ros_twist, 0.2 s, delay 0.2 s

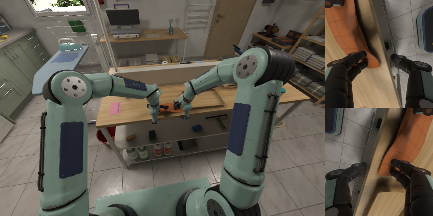R 621 -240 911, 26 7 -96, 92 27 27, 62, tips 0 -43 177, 15 42 177, -15 42 178. L 617 -63 910, 26 -6 -96, -93 24 -27, 63, tips 0 43 177, 15 -42 178, -15 -42 178. Camera 48 -13 1586, 68 -11 -72, -16 -99 0

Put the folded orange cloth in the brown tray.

right_twist: {linear: {x: -0.019, y: 0.004, z: 0.001}, angular: {x: 0.06, y: -0.13, z: 0.00}}
right_gripper: {position: 0.052}
right_thumb: {thumb_x: 0.000, thumb_y: 0.036, thumb_z: 0.000}
right_index: {index_x: 0.000, index_y: -0.034, index_z: 0.000}
right_middle: {middle_x: 0.000, middle_y: -0.033, middle_z: -0.001}
left_twist: {linear: {x: -0.016, y: -0.001, z: 0.000}, angular: {x: -0.03, y: -0.16, z: 0.01}}
left_gripper: {position: 0.051}
left_thumb: {thumb_x: 0.000, thumb_y: -0.037, thumb_z: 0.000}
left_index: {index_x: 0.000, index_y: 0.031, index_z: -0.001}
left_middle: {middle_x: 0.000, middle_y: 0.034, middle_z: -0.001}
